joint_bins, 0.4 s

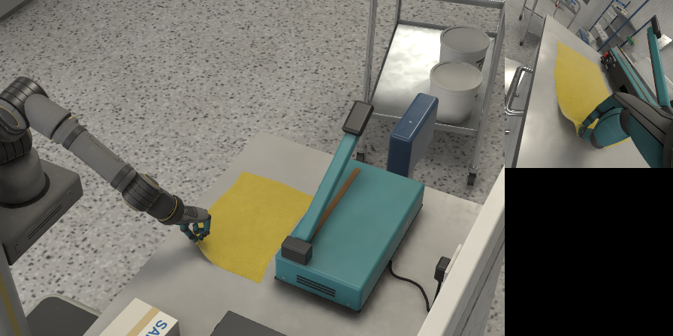R joints 115 33 22 89 30 41 -76, 84 -510 926, 1 -1 -100, 74 -67 2, 0, tips 13 35 102, 14 47 103, 5 38 53. Torso joints 515. Camera -969 -1280 2288, 64 38 -67, 49 -87 -2

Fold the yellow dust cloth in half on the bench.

111 138 124 107 118 136 142 0 128 128 128 128 128 128 128 128 128 128
